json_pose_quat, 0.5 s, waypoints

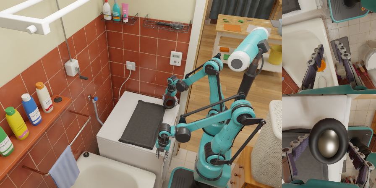R 415 -360 79, 0 0 -100, -97 23 0, 101. L 331 240 164, 0 0 -100, -100 0 0, 35. Camera 204 1028 1350, 25 -72 -64, -94 -33 1
{"right": {"position": [0.415, -0.360, 0.079], "rotation": [0.000, 0.619, -0.785, 0.000], "gripper": 0.101}, "left": {"position": [0.331, 0.240, 0.164], "rotation": [0.001, 0.707, -0.707, 0.000], "gripper": 0.035}}

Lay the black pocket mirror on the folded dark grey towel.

{"right": {"position": [0.523, -0.214, 0.071], "rotation": [-0.001, 0.619, -0.785, 0.000], "gripper": 0.081}}
